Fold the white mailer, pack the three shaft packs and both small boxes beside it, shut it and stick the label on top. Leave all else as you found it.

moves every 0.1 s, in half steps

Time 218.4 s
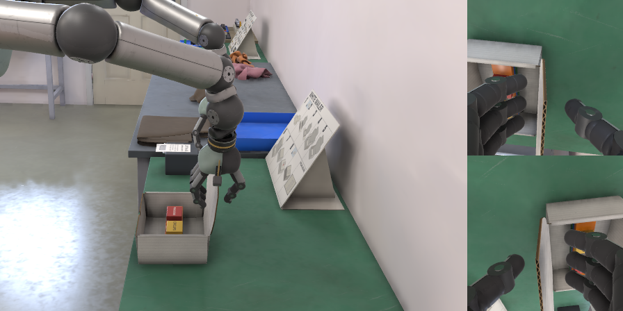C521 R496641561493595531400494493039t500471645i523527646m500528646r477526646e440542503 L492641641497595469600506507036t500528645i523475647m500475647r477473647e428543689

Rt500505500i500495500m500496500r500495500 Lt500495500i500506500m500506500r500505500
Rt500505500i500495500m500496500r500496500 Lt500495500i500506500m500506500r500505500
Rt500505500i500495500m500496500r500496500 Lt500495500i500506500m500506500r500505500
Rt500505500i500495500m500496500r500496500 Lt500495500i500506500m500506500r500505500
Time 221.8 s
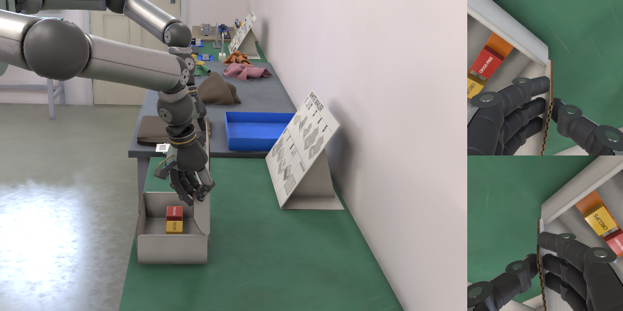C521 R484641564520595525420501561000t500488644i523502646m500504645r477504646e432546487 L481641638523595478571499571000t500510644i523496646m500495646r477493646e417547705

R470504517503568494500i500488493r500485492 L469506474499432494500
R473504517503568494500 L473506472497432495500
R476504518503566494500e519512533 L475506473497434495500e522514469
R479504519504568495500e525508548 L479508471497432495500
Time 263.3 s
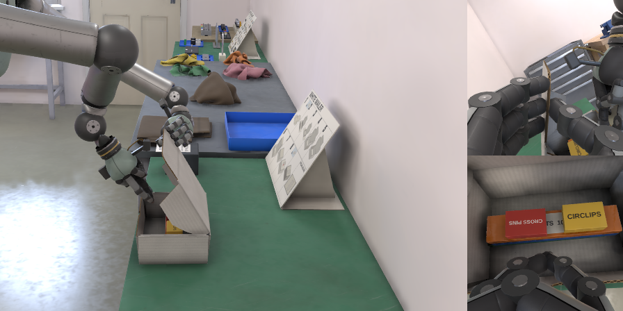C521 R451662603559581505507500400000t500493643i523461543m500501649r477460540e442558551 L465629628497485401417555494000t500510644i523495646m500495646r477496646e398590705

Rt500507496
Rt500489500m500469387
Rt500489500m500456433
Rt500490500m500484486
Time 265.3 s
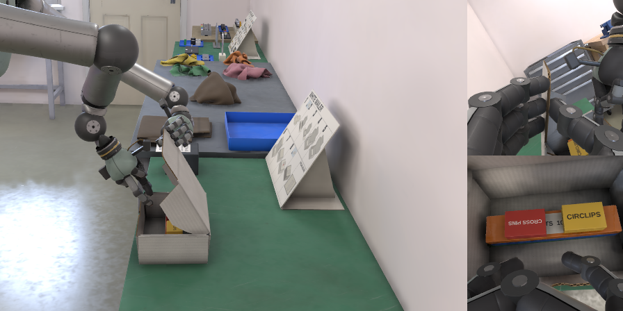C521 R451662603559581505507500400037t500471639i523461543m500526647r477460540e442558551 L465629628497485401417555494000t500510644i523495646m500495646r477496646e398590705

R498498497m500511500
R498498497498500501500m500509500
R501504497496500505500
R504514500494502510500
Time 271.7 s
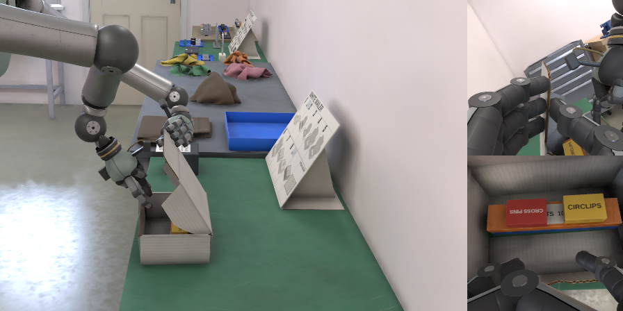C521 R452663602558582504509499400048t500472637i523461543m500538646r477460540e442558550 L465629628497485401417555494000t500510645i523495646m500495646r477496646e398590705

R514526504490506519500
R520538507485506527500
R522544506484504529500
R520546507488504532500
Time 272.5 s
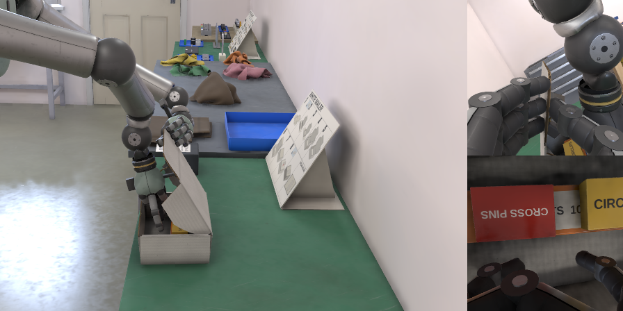C521 R459681604525596490507488401048t500472637i523461543m500538646r477460540e440565553 L465629628497485401417555494000t500510645i523495646m500495646r477496646e398590705

R513528499500500500500
R513520499500500496500
R512510498501500493500
R511504496501500490500
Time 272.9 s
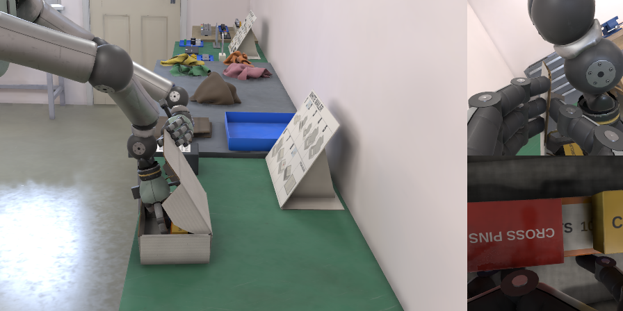C521 R463686605527596490507488401048t500472637i523461543m500538646r477460540e438569555 L465629628497485401417555494000t500510645i523496646m500495646r477495646e398590705

R510500494502500492500
R509498492502500495500
R511496491m500500501e500510488
R513496490500500496500m500501501e499512487
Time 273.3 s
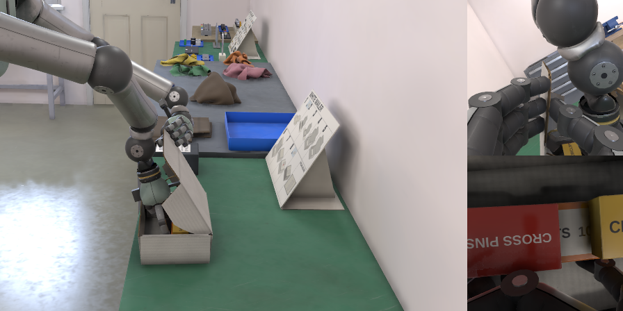C521 R464686604531595491507488401047t500472637i523461543m500537646r477460540e438570554 L465629628497486401417555494000t500510645i523496646m500495646r477495646e398590705

R515496489m500503502e499510487
R515496489503502496500e502502495
R512496489503502496500m500505501e503498496 Lt500477487i500513493r500519490
R512496489m500504500
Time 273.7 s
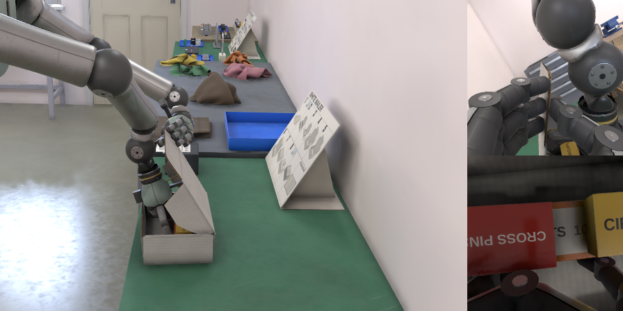C521 R466686603534594491507488401050t500471637i523461543m500539648r477460540e438570552 L465629628497486401417555494000t500510645i523496646m500495646r477495646e398590705

Rm500502498
R508496493
R502496495501502502500m500501498
R495494496500502504500m500498498
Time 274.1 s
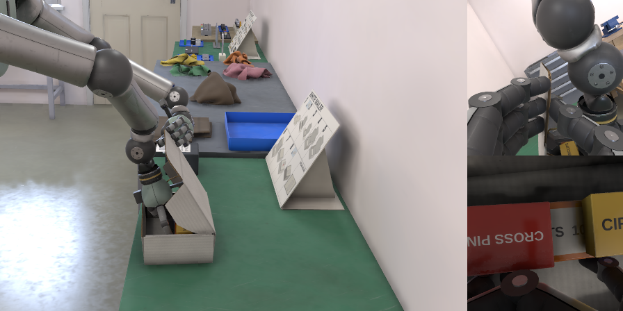C521 R466686603534594491507488401051t500471637i523461543m500540646r477460540e438570552 L465629628497486401417555494000t500510645i523496646m500495646r477495646e398590705

R486494496499502510500m500495499
R476492498499502514500m500497500
R472486500500502512500m500499501
R473478501500500509500
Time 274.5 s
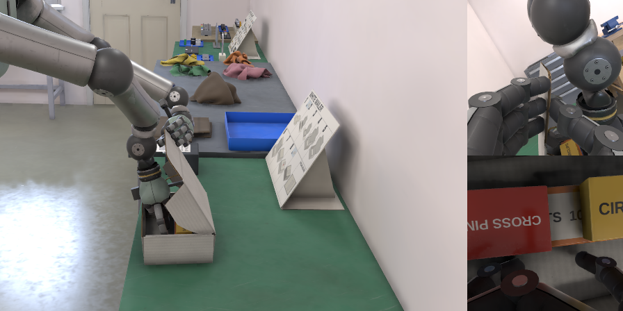C521 R462685603527596490507488401047t500472637i523461543m500537645r477460540e439569551 L465629628497486401417555494000t500510645i523496646m500495646r477495646e398590705

R477466504499500503500
R477458504500500496500m500500501
R478456501501500486500
R480454497505500476500
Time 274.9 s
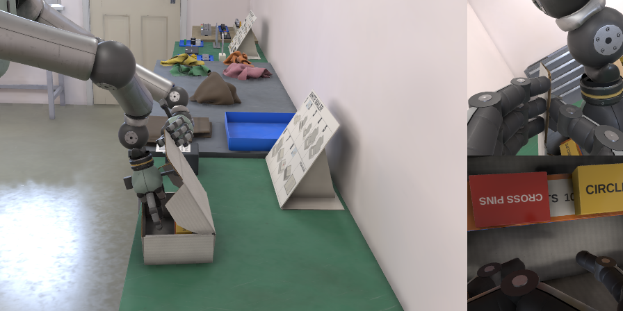C521 R458677603530595490507488401048t500472637i523461543m500538647r477460540e440565550 L465629628497485401417555494000t500510645i523496646m500495646r477495646e398590705

R478452494509498472500
R476452490511496471500
R476456490514494472500
R477460492515492473500
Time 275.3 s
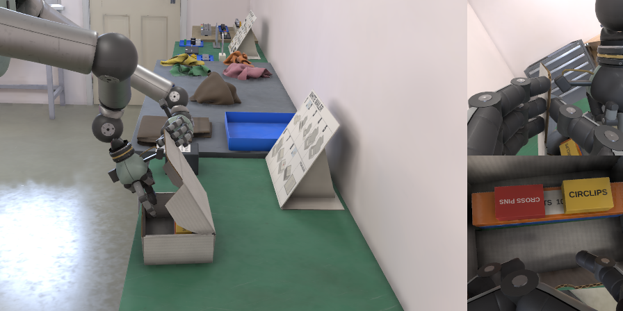C521 R454667602549587499507495400048t500472637i523461543m500538647r477460540e442561547 L465629628497486401417555494000t500510645i523496646m500495646r477495646e398590705

R483468491512494480500
R488480495507498487500
R494492497
hold
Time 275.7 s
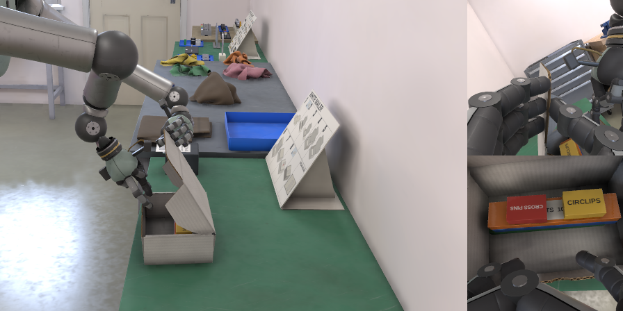C521 R452662602558581506510500400048t500472637i523461543m500538647r477460540e442560546 L465629628497486401417555494000t500510645i523496646m500495646r477496646e398590705

R496498497
hold
R496498497
R494496485500498500500
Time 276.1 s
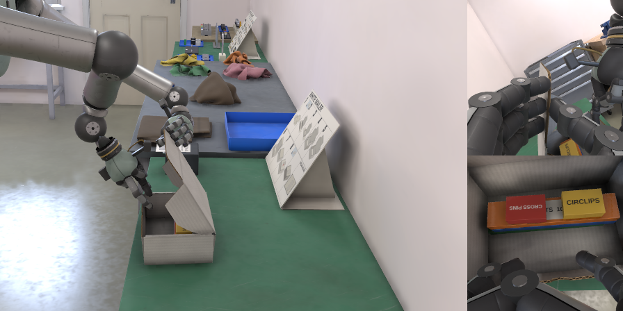C521 R451662601558581506510500400048t500472637i523461543m500538647r477460540e442560546 L465629628497485401417555494000t500510645i523496646m500495646r477496646e398590705

R488490470
R481484449
R473480431
R471476424504504500500
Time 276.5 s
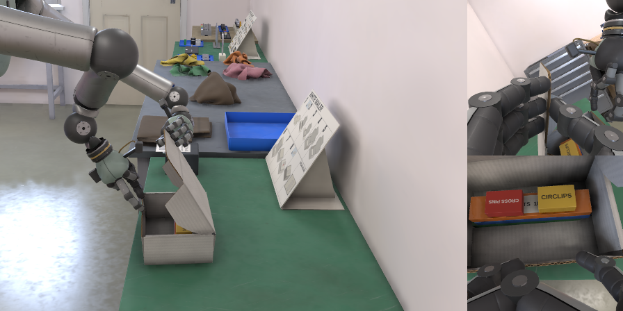C521 R447659589558581507510501401048t500472637i523461543m500538647r477460540e443558539 L465629628497485401417555494000t500510645i523496646m500495646r477496646e398590705

R471476427509516504500e506482449
R477474439519540513500e507452475
R482470451528562517500e508438489
R485468458532576521500e507434475 Li500512494m500507497
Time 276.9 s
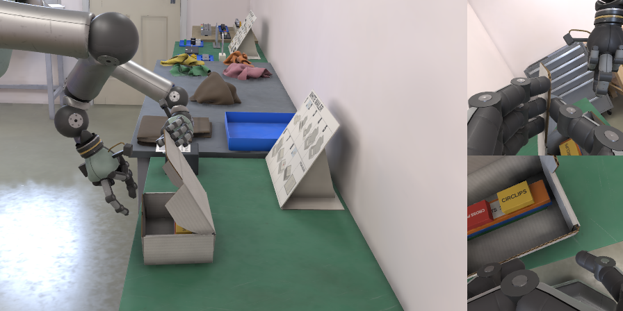C521 R443653577551586502476516404048t500472637i523461543m500538647r477460540e445549532 L465629628497486401417555494000t500510645i523496646m500495646r477496646e398590705

R486470459535580522500e499446453
R488470458536584523500e496462424
R485470458537584525500e489476398
R487468457538582522500e478478386
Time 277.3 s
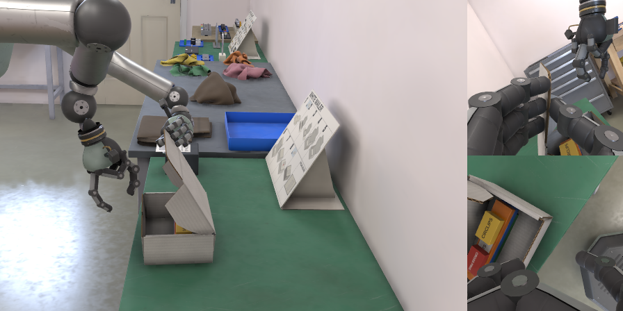C521 R440647568535594499422528444048t500472637i523461543m500538647r477460540e443540517 L465629628497486401417555494000t500510645i523496646m500495646r477496646e398590705

R487470457538582522500
R486472459535580522500e455504379
R488472463532572521500 Le503498501
R491478471525554516500
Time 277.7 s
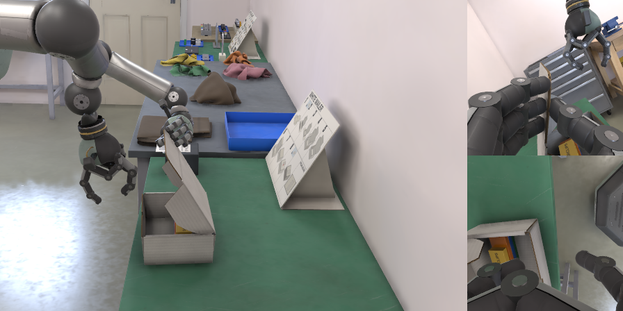C521 R438641560522597507402522502048t500472637i523461543m500538647r477460540e435539492 L465628628497486401417555494000t500510645i523495646m500495646r477496646e397591706

R495486480517536509500
R494498490507518505500
hold
hold
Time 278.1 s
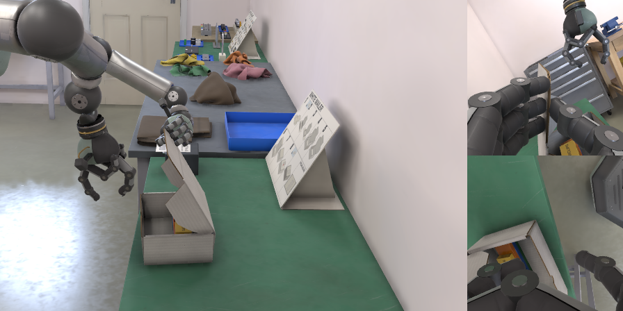C521 R437640559520598509403518515048t500472637i523461543m500538647r477460540e431539485 L465628628497485401417555494000t500510645i523495646m500495646r477496646e398590706

hold
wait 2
Rt500498501i500521482m500502500r500524482
Rt500487507i500500509m500511502r500502507
Rt500471510i500501557m500523502r500498554
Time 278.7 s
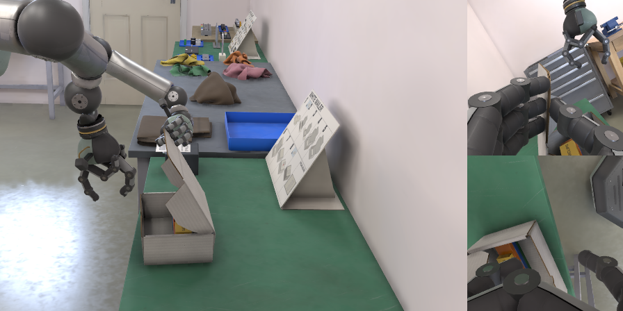C521 R437640559520598509403518515059t500467640i523459548m500543648r477458544e431539485 L465628628497485401417555494000t500510645i523495646m500495646r477496646e398590706

Rt500462509i500539598m500527501r500532597
Rt500465503i500603596m500526498r500593603
Ri500617558m500517497r500620564
Rt500486497m500509498
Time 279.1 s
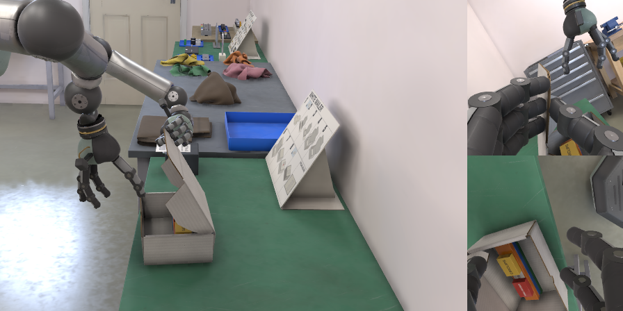C521 R437640559520598509403518515124t500430646i523548653m500572647r477542654e431539485 L465628628497485401417555494000t500510645i523495646m500495646r477496646e398590706

Ri500542494r500549495
Ri500515495r500518494
Rt500503500i500502498m500496500r500502498
Rt500508500i500496499m500492500r500496499
